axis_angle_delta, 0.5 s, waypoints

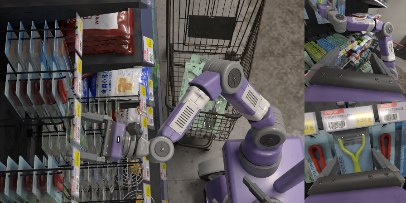R 629 -65 1398, 95 -15 28, -16 -99 1, 92. L 233 88 1316, 51 -82 -26, -85 -52 -3, 94. Camera 448 274 2379, -2 -39 -92, -100 5 0

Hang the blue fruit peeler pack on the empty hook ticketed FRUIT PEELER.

right position: 2.1 -0.1 -0.4; rotation: 0.23 -0.66 -0.72 0.7; gripper: 8.6
left position: 0.0 0.0 0.0
